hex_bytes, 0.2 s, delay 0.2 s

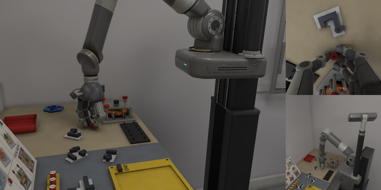R -208 437 1087, 0 100 0, -73 0 68, 24, tips 0 -22 175, 30 14 176, 0 26 180, -30 12 176. Base. Camera 467, 0 28 96, 100 -2 0

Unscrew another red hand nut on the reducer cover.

7CF8006127FA8079E4C5680080080080081580A8007F17F6800814803800800800
